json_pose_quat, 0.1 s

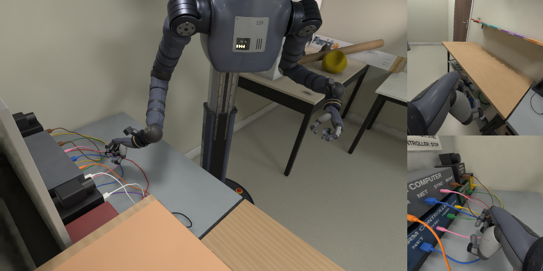R 158 -535 96, 34 -58 -75, -83 -56 5, 10, tips 18 29 107, 18 65 108, 7 43 74, -10 40 66, -21 39 60. L 336 240 269, 19 -74 -64, -97 -25 0, 11, tips 18 -29 107, 17 -65 108, 6 -43 74, -10 -40 66, -21 -39 59. Base. Camera 952 -365 786, -78 21 -59, 22 97 6
{"right": {"position": [0.158, -0.535, 0.096], "rotation": [0.190, 0.829, -0.431, 0.302], "gripper": 0.010, "thumb": [0.018, 0.029, 0.107], "index": [0.018, 0.065, 0.108], "middle": [0.007, 0.043, 0.074], "ring": [-0.010, 0.040, 0.066], "little": [-0.021, 0.039, 0.060]}, "left": {"position": [0.336, 0.240, 0.269], "rotation": [0.258, 0.715, -0.558, 0.334], "gripper": 0.011, "thumb": [0.018, -0.029, 0.107], "index": [0.017, -0.065, 0.108], "middle": [0.006, -0.043, 0.074], "ring": [-0.010, -0.040, 0.066], "little": [-0.021, -0.039, 0.059]}, "base": [0.000, 0.000, 0.000]}

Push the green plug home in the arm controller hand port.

{"right": {"position": [0.161, -0.556, 0.086], "rotation": [0.197, 0.827, -0.433, 0.299], "gripper": 0.011, "thumb": [0.018, 0.029, 0.106], "ring": [-0.010, 0.040, 0.065], "little": [-0.021, 0.039, 0.059]}, "left": {"index": [0.017, -0.066, 0.108], "middle": [0.006, -0.044, 0.074], "ring": [-0.010, -0.041, 0.066]}}
